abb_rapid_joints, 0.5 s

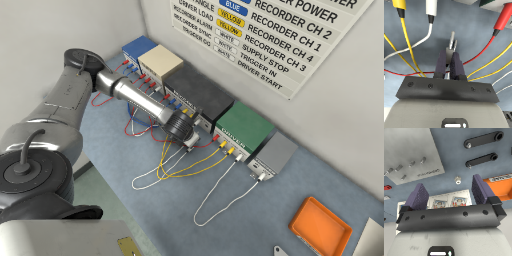R joints 8 83 -23 122 76 -81 35, 356 -446 957, 0 0 -100, 0 100 0, 94. L joints 60 64 -93 130 -135 73 79, 378 274 879, 24 2 -97, 8 -100 0, 12. Torso joints 381. Base. Head 50 62. Camera 201 49 1511, 30 36 -88, 77 -64 0
T_ROB_R: MoveAbsJ [8.1,83.5,-23.1,122.3,76.4,-81.0,35.0], vmax, fine, tool0;
T_ROB_R: g_MoveTo 94.0;
T_ROB_L: MoveAbsJ [59.8,63.7,-93.2,130.1,-134.7,73.2,79.2], vmax, fine, tool0;
T_ROB_L: g_MoveTo 12.4;
Set_torso [380.7];
Set_base [0.0,0.0,0.0];
Set_head [49.9,61.9];

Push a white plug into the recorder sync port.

T_ROB_L: MoveAbsJ [60.4,62.2,-92.4,128.0,-133.2,73.4,78.1], vmax, fine, tool0;
T_ROB_L: g_MoveTo 0.1;
Set_base [0.0,-0.1,0.0];
